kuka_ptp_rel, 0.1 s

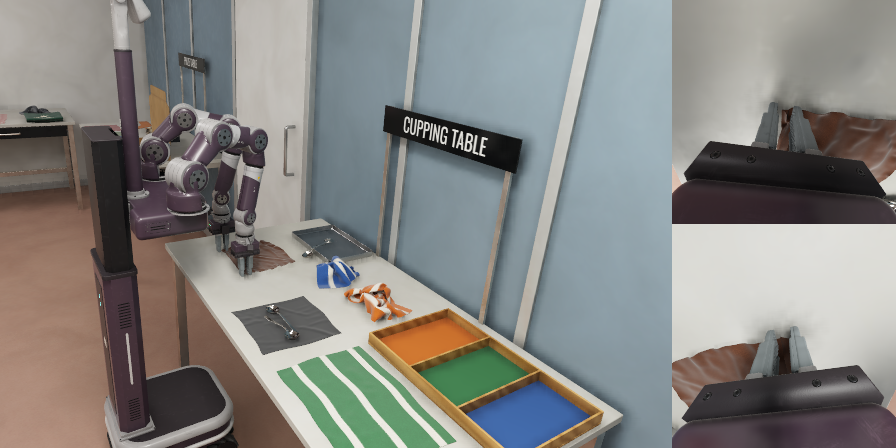R joints -18 44 47 104 1 -14 -72, 284 -116 14, 0 0 -100, -100 1 0, 20. L joints -16 43 47 104 0 -14 -75, 286 126 14, 0 0 -100, 100 -1 0, 20. Torso joints 805. Base. Camera -396 -1715 885, 52 77 -36, 84 -54 6

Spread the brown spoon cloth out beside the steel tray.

R: PTP_REL {A1 -0.31, A2 -0.37, A3 0.07, A4 0.39, A5 0.01, A6 -0.10, A7 0.30}
L: PTP_REL {A1 -0.08, A2 -0.45, A3 0.10, A4 0.45, A5 0.00, A6 -0.11, A7 0.07}
